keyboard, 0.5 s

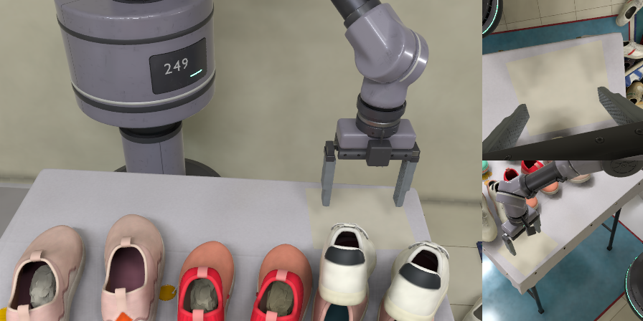R 207 585 649, 0 100 0, 100 0 0, 110. Camera 1287, 0 62 79, 100 -1 0

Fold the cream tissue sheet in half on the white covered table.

> d1 f33 w4
